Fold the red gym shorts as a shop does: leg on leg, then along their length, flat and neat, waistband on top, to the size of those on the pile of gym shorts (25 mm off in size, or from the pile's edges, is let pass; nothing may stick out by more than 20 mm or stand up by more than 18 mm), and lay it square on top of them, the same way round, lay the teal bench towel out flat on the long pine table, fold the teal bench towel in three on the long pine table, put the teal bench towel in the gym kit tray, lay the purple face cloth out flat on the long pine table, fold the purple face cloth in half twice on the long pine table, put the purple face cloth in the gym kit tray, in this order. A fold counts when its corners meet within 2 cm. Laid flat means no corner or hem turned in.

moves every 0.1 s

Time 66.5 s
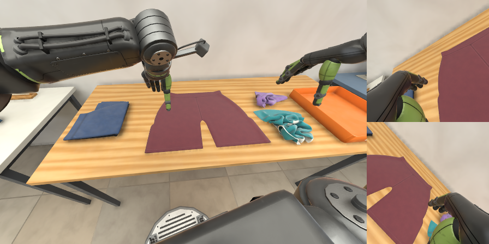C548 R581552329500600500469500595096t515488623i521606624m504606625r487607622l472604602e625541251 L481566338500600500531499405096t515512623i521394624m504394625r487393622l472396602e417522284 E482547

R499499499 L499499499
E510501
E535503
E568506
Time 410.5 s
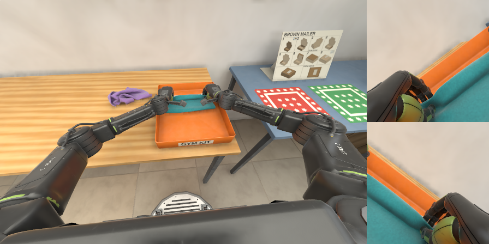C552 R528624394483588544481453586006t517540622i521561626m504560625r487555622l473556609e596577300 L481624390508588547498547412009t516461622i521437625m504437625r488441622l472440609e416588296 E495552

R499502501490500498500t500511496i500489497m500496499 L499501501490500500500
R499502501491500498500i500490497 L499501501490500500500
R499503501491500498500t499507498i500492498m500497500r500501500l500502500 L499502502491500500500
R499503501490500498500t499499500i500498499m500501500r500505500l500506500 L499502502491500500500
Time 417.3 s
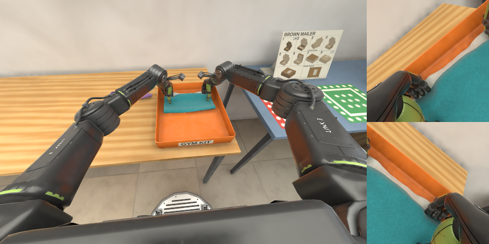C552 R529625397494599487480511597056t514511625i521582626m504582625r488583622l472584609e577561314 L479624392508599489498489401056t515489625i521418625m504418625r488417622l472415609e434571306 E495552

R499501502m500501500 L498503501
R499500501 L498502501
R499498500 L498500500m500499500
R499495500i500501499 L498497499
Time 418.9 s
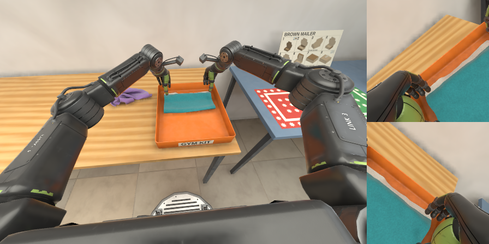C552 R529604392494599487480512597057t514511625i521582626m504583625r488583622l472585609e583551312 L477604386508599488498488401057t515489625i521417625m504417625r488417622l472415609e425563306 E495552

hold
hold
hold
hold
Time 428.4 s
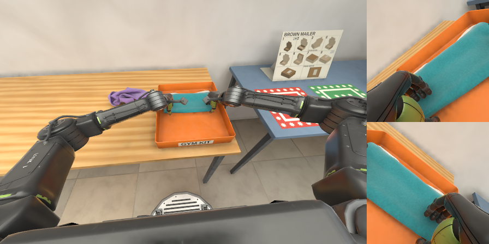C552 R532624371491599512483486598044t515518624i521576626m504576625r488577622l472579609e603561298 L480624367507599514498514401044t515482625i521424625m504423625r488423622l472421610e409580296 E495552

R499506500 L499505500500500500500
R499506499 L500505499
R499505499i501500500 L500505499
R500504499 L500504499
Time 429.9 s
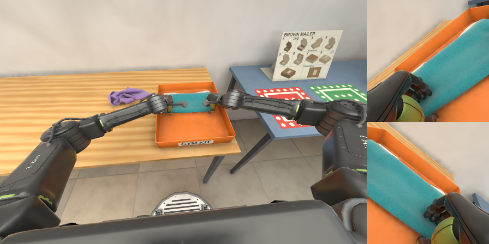C552 R531627372490598516483483597035t515523624i521572625m504572625r488571622l472573609e603564299 L480627368507598517499517401034t515476624i521427625m504427625r488429622l472427609e409582296 E495552

R499502500500500500500t501519495i500490498m500495499l500497500 L499502500t500499500i500504500m500504500r500502500
R500502500501500500500t501517495i500490498m500495499r500496500l500497500 L499502500501500500500t500496500i500503500m500501500r500504500l500504500
Rt501512496i500491498m500495499r500496500l500496500 L500501500t500491498i500506499m500503500
R500502499m500495500r500496500 L499501500501500500500t501483495i500509498m500505499r500503500l500503500e500498501
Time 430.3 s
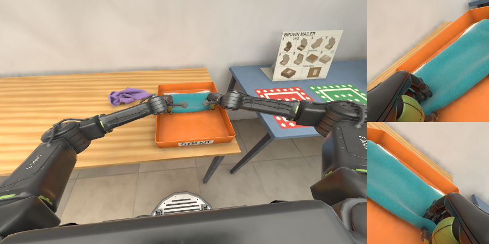C552 R531627373490598518483481597012t516540620i521565624m504568624r488568622l472569609e603564298 L481627369507598519499519402027t515472624i521430625m504429625r488432622l472431609e410582296 E495552

R500502499500500500500t500505499i499494499l500497500 Lt502482494i500511497m500506498r500504500l500502500
R500502499501500500500i499494499m500496500r500496500l500498500 L499501500501500500500m500505499l500502500
R500503499t500506499i500494499m500496499l500498500 Li500508498m500505499r500503500l500502500
R500503499501500500500t500507498i500494499m500495499r500496499l500497500 L499501499501500500500t500493498
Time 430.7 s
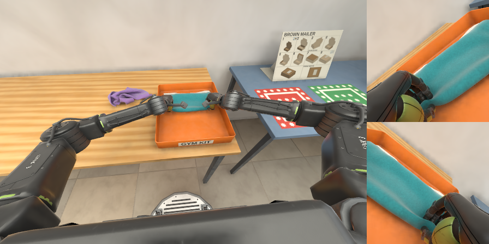C552 R531627374490598519483479596009t516540621i520562624m504566624r487565622l472566609e603565298 L480627370507598521498521402012t517460620i521435624m504433624r488435622l472433609e409582296 E495552

R500503500i500494499r500496499 L499501500r500502500l500502500
R500503500501501500500t500508497i500494498m500495499 L499502500501500500500t499492498i500508498r500503500
R500503500r500497500l501498500 L499502500501500500500m500504499l501502500
R500503500501500500500i500494498 L499502500501500500500
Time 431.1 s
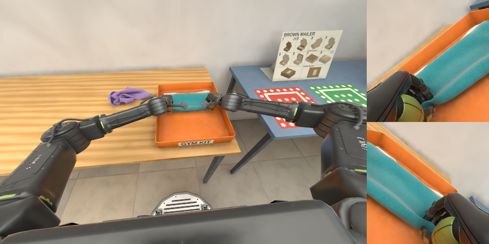C552 R531627374490597521483477596007t517540621i521561624m504564624r487562622l472563609e603566298 L480627370507597523498523403008t518459621i521437624m504434624r488437622l472435609e409582296 E495552

R500503501 L499501500t499493497i500508498m500504499r500502499l500502500
R501503501t499508498 L499501501501500500500
R501503501501501500500 Lt499492497l500501500
Rr500498500 L499502500501500500500r500502500
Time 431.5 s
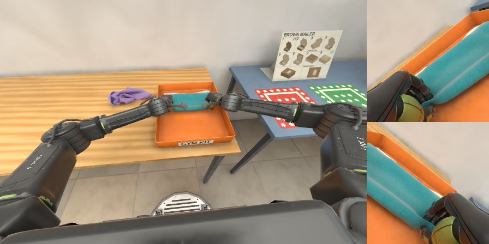C552 R531627375489597523483475595005t518541621i521560624m504563624r487561622l473562609e603566298 L481627371507597524498525403007t518459621i521437624m504436624r488438621l472437609e409582296 E495552

R501503500501500500500t499508497i500493498m501496499l500499500 L499502500501500500500m501503499
R502503500501500500500 L499502500501500500500i499508498l500501500
hold
Rt498508497
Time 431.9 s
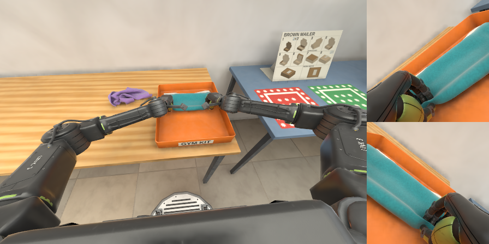C552 R531627375488596525483473595004t519542621i521560624m504562624r487560622l473561609e603567298 L481627371508596526498526404006t518459621i521438625m504436624r488439622l472438609e409583295 E495552

Ri499493498 Li500508498m500504499r500501500
Rt498509497r500499500 Lt499491497
Rl500499500
Rr500498499 Lr500502500
Ri500492498 Li500509497l500501500
hold
Lm500504499
Rt498510496m500496499l500499500
R502502499 L499500498
R502498498 L499497497t499490497
R502495496498501500500r500498500 L500494496499500500500
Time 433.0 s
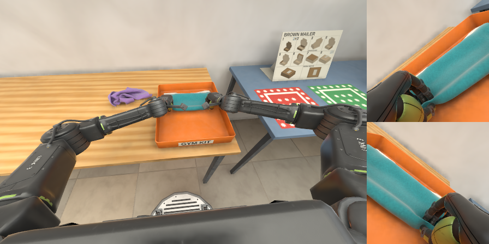C552 R531626375489596525483474595005t519541621i521560625m504562624r487559621l473559609e603566298 L481626371508596526498526404006t518459621i521438625m504437625r488440622l472439609e409583295 E495552

R501493495i499492497m500495499 L500492495498500500500
R500493493498500499500 L500492493498500500500t499490496i499510497m500505498r500502500l500501500
R500494491498500499500t499511496e502492500 L500494491498499500500
R500496490497500499500i500491498r500499500l500499500 L500496490497500500500
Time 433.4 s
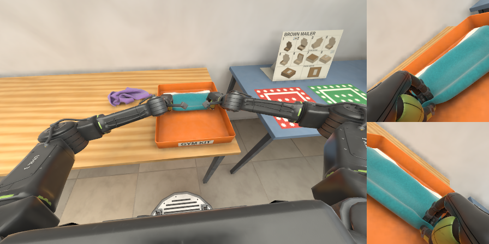C552 R531624372489597522483477596004t518541622i520560624m504560625r487557622l473559609e604564297 L481624368507597523498523403006t518458622i520437625m504437625r488441622l472440609e408582295 E495552

R500496489497500500500 L500497488497500500500
R501497487496500500500 L501497487497500500500
R501497485496500499500t499512496i500491497m500495499r500499500l500499500 L501498485496500500500
R500498484496500499500t499513495 L501498485496500500500
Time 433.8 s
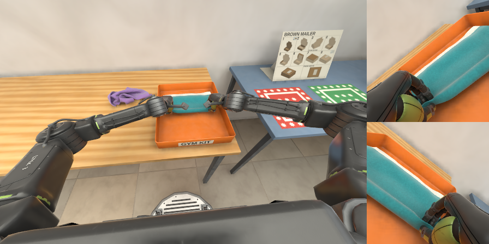C552 R532623367490598516483482597004t518541622i521559625m504560625r487556622l473558609e606562296 L481623362507598518498518402006t518458622i520438625m504437625r488442622l472440609e407581295 E495552

R500498484496500499500i499490496m500495498r500499500l500499500 L500498485496500500500e497496500
R501498484496500499500t499514495m500495498r500498500l500499500 L501498485496500500500
R501499485497499499500 L501498485496500500500
R500499486497499499500 L501499485496500500500
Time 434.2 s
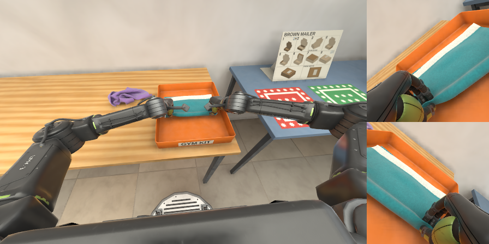C552 R533623360491599511483487598003t518542623i520560625m504560625r487555622l472557609e608561294 L482623356507599512498513401006t518458622i520438625m504437624r488442622l472440609e406580294 E495552

R500499486497500500500m501494498l500499500 L501499486497500500500
R500499486497500500500 L501499487497500500500t499489496
R500499487496500499500 L500500487497500500500
R500498488497500499500i500489496 L500499488497500500500
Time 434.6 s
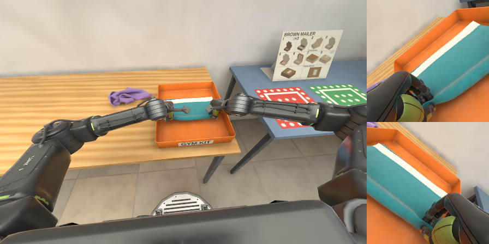C552 R533623354492599506483492598003t518542623i520560625m504559625r487554622l472556609e609561293 L482623350507599508498508400006t518458622i520438625m504437624r488442622l472440609e405581294 E495552

R500498489497500500500t499514494 L500499489497500500500m501505499l500501500
R500499489 L501498490498500500500i500511497r500501500
R500499491498500499500 L500499491498500500500
R500499492 L500499493498500500500
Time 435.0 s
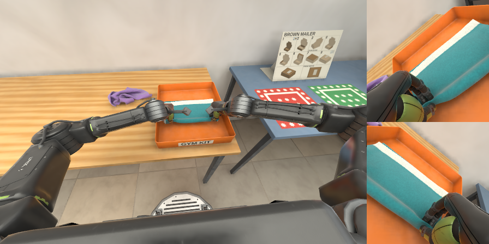C552 R533623350493600503483496598003t518542623i520560625m504559625r487554622l472556609e610560291 L483623346507600504498504400005t518459622i521438625m504438625r488442622l472441609e405581294 E495552

R499499496499500500500 L500499496t499488495i500511497m500505498r500501499l500501500
R500499498
Lt499487495
Lm500505498r500501500
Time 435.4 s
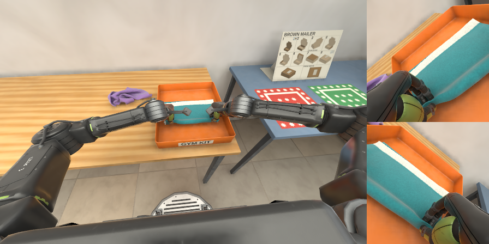C552 R533623349492600502483497598003t518542623i520560625m504559625r487554622l472556609e611560291 L483623345507600503498503400005t518459622i521439626m504438625r488443621l472442609e405581294 E495552

Li500511496
R499498497498500499500e498496503 L499499497498500500500
R499498495493500499500e497492505 L500498494493500500500l500501500e501493504
R499498492489500499500 L500498492489500499500
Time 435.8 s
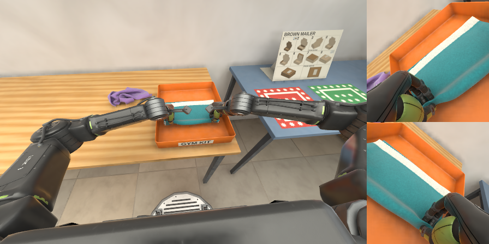C552 R534623348493600495483503598003t518541623i520560625m504559625r487554622l472556609e610558292 L483623344507600497498497400005t518459623i521439625m504439625r488444621l472442609e406580294 E495552

R500498490486500499500 L500497491486500499500
R500497489485500498500 L501498489484500499500
R500497489483501498500i500489497 L501498488483500500500
R500498488482500498500 L501499488483500500500
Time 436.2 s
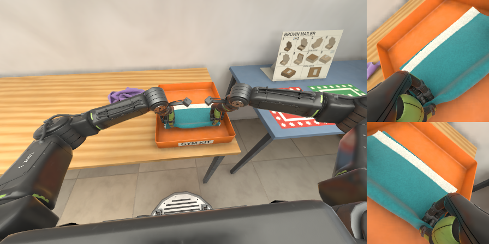C552 R534623343496596472484527595003t518541623i521559625m504559625r487554622l472556609e608556295 L483623339508596473498473404005t518459623i521439625m504439625r488444621l472443609e408578296 E495552

R500499488482500498500r500499500 L501500488483500499500
R499500488483500498500i500489496l500499500 L501500487483500499500
R500500488484500498500t499516493m500495498 L500501488483500499500t499486494
R500502489486500498500 L500502490485500499500
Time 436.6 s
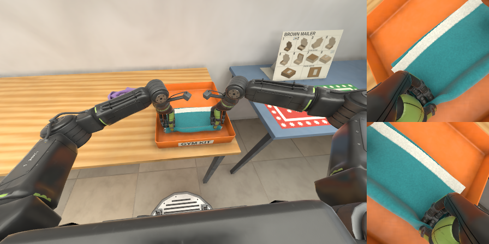C552 R535623337499586449485550585003t518540623i521557625m504558625r487553622l472555609e604555298 L484623333509586450498450413005t518460623i521440625m504439625r488444621l472443609e411578298 E495552

R500505492489501499500m500495498 L500505491489499499500
R500505494493501499500e494501505 L500505493493499500500i499510497
Re498498502
hold
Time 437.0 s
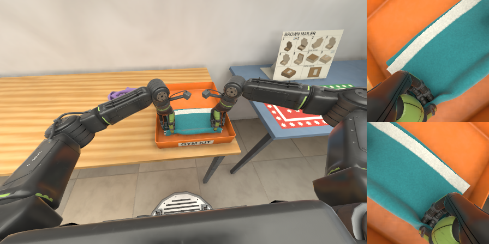C552 R535624335499582442486557581003t518540623i522557625m504558624r487553622l472555609e602555300 L484624331510582443499443418005t518460623i521440625m504440624r488444621l472443609e413579298 E495552

hold
Lm500504499
Rt499516494i499491497
R499501497t498512496i499493498m500497499 L499501496
R499501495t498510496i499494498 L500501495t499486495
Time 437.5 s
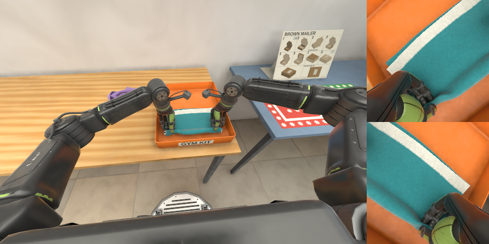C552 R535624335499582443486557581003t518539624i521557625m504558624r487553622l472555609e602555300 L484624331509582443499443418005t518460623i521440625m504440624r488444621l472443609e413579298 E495552

R500500494t498508497i500495498m500498499r500501500l500501500 L500501494t499489496i500508498l500499500
R500500494t498502499i500499499m500500501r500504500l500504500 L500501494t498498499i500503499m500501500r500496500l500496500
R500500494t497493500i500505500m500505500r500508500l500507500 L499500494t497507501i500498500m500498501r500493500l500493500
R500499495t497495501i500503501m500503501l500507500 L499500495t497508501m500499501r500494500
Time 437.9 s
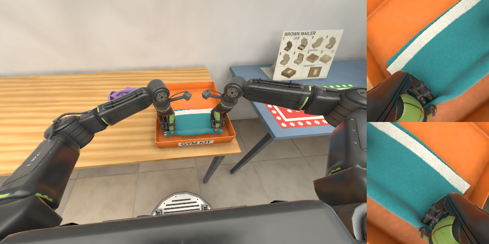C552 R535624334500582443486557581007t517537624i521558625m504559625r487557622l472558609e603555299 L484623330509582443499443418008t517462624i521440625m504439625r488442621l472439609e412579298 E495552

R500499496t497489500i500509501m500509500r500509500l500510500 L499500496t497512501i500493501m501494501r500490500l500492500
R500499498t499495500i500506501m500505501r500505500l500505500 L499500497t499506500i500496500m501496500r500494501l500497500
R500498498t500492500i500512500m500511500r501511500l500508500 L499499498t500508500i500490500m501490500r500488500l500493500
R500498499500500500500t500498500i500507500m500508501r501507500l500502500 L500499499t500501500i500494500m500494500r500493501l500498500
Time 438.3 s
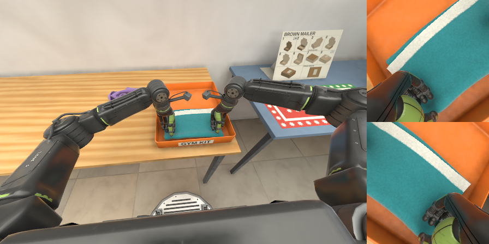C552 R535623333500582442486557581022t515528624i521566625m504565625r487565621l472567609e603555300 L484623329509582443499443418023t515472624i521435625m504435625r488434621l472433609e412579298 E495552

R500498500t500493500i500513499m500514500r501513500l500508500 L500498500t500506500i500488500m500487500r500487500l501493500
R500498501t500497500i500508500m500510501r500508500l500503500 L500498501t500502500i500492500m500490501r500491501l501497500
R499496502501500500500t500495500i500511500m500513501r500511500l500506500 L499496502501500499500t500505500i500489500m500488501r500488500l500495500
R499493504503500501500t500496500i500508500m500511501r500509500l500504500 L499494504503500499500t500504500m500490501r500491500l500497500
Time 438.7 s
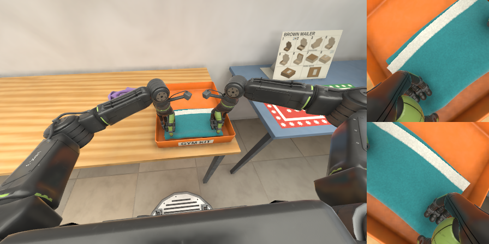C552 R535622333500582442486557581036t515523624i521575625m504574624r488575621l472573609e603554300 L484622329510582443499443418035t515477624i521426625m504427624r488425621l473427609e412579299 E495552

R499490507504500501500 L498490506504500500500i500493500m500491501r500492500l500496500
R499486509505500501500t500497500i500504500m500507500r500505500l500503500 L498486508505500500500t500503500i500495500m500493501r500494500l500497500
R499483509505500500500i500497500m500503500r499499500 L498484510505500500500i500500501r499499500e499488503
R498482509504500500500t500501500i500500501m500502500r499499500l500502500 L498482510504500500500t500499500i500499501m500498500r500501500
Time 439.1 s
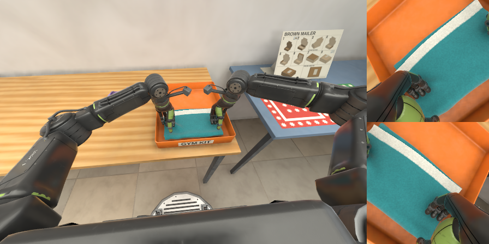C552 R535617336499585447486552584048t515519624i521581625m504584625r488582621l472577609e604552299 L484617332510585448499448415048t515481624i521419625m504417626r488417621l472423609e412576299 E495552

R498480510506500502500t501506499i500498500m500498500r500495501 L498480511506500499500t501494499i500503500m500502499r500507500
R498479512509500503500t500497500i500497500m500496500l500502500 L498479512510500499500t500503500i500504500m500505500r500505500l500498500
R499476514511501503500t500496500i500496500m500495500 L497477513512499499500t500504500m500505500
R499476515511501503500t500494500i500498500m500496500r500500499 L497475515512499498500t500507500i500501500r500500501l500497500
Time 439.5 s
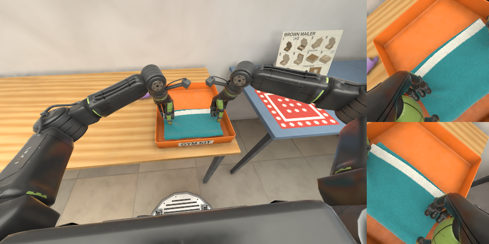C552 R534609342496590458484541590045t515519624i521578625m504580625r488578622l472579609e605550297 L483609338511591459499459409044t515481624i521423626m504421625r487422621l472421609e410571300 E495552

R498478515512501503500t500497500r500501500 L498477516512500498500t500503500
R498482515512500503500t500498500i500501500l500501500 L497482515511500498500t500502500r500499500
R500487515510497504500 L495488514510502498500
R503492514508493504500t500498500i500501500r500501500l500502500 L492492513509506497500t500501500i500499500m500499500r500499500l500499500
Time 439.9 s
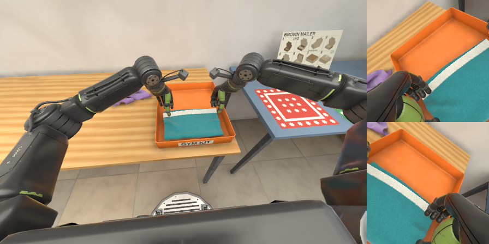C552 R534602350491596473481525595047t515516624i521578625m504578625r488579622l472580609e607549296 L482602346513596474497475403047t515484624i521422625m504422625r488422622l472420609e408568299 E495552

R507495514507491504500m500501500 L487495513508508497500r500499500
R512496513507490505500i500501500 L482496512508509497500t500501500i500499500r500499500l500499500
R517495513507490505500 L476496511508509496500i500499500
R520496513507490505500t500499500i500501500m500501500r500501500 L472496510508509496500t500502500i500499500m500499500r500499500l500499500
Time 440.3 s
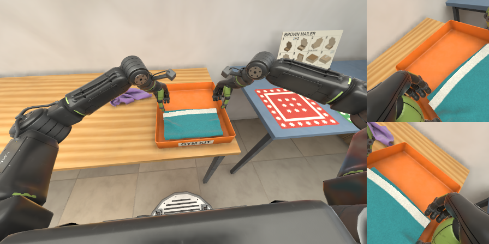C552 R538600357488597481466514593049t515515624i521578625m504579625r488580622l472582609e611551291 L475600352515597484483487402049t515485624i521421625m504421625r487420622l472419609e400569295 E495552

R523497513507491505500i500501500e511502487 L467497509507509497500e486503490
R527497513508491505500i500502500m500501500l501501500 L464498509507509497500i500499500m500499500r500499500l500499500e473501479
R531497513508490504500 L460499508508509496500m500499500
R532498512507490504500 L458498507508509496500
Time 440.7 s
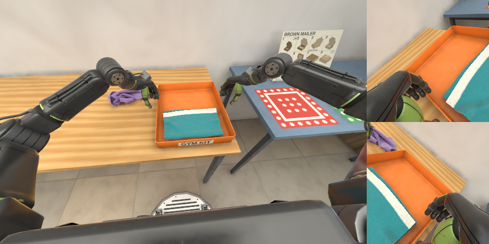C552 R550599363483598489453501588051t514514624i521580625m504580625r488580622l473582609e616552285 L461599357519598492470498405051t515486624i521420625m504420625r487420622l472418609e389570286 E495552

R523498508505493503500 L470499505505506497500
R510498503 L487500502
R501499500 L498499500501501500500
hold
